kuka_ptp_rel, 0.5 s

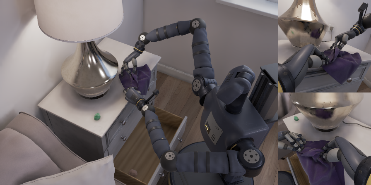R joints 23 124 -53 96 -12 47 157, 374 -532 771, 0 58 -82, 96 -22 -15, 0, tips 19 44 123, 26 53 127, 5 44 123, -7 111 122, -27 59 108. L joints 80 -18 -94 74 22 -18 107, 391 -419 758, -27 -77 -58, -71 56 -42, 0, tips 14 -42 125, 25 -48 125, 6 -52 128, -13 -74 122, -22 -42 51. Torso joints 393. Camera 692 662 2007, -19 -63 -75, -96 28 1

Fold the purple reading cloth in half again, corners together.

R: PTP_REL {A1 -1.68, A2 1.70, A3 0.26, A4 2.12, A5 2.64, A6 -1.59, A7 -1.44}
L: PTP_REL {A1 -0.79, A2 1.82, A3 0.71, A4 3.55, A5 -1.05, A6 -1.92, A7 -0.05}
